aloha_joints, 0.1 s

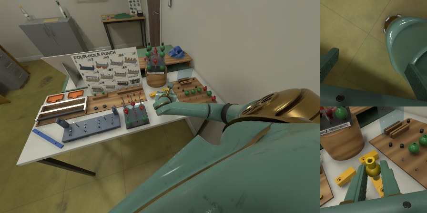R joints 19 44 -42 114 16 -119 -50, 468 -392 945, 59 -69 -41, -76 -65 1, 23. L joints -47 53 -14 126 39 -71 62, 97 335 749, 0 0 -100, 0 -100 0, 110. Torso joints 386. Base. Head -38 51. Camera 109 -47 1417, 49 -39 -78, -62 -79 0
[-0.822, 0.925, -0.240, 2.195, 0.684, -1.233, 1.078, 1.00, 0.339, 0.764, -0.737, 1.986, 0.277, -2.070, -0.872, 0.20, 0.386, 0.000, 0.000, 0.000, -0.666, 0.892]

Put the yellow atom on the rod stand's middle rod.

[-0.821, 0.925, -0.241, 2.193, 0.684, -1.232, 1.077, 1.00, 0.405, 0.707, -0.806, 2.021, 0.260, -2.066, -0.944, 0.11, 0.387, 0.000, 0.000, 0.000, -0.664, 0.892]
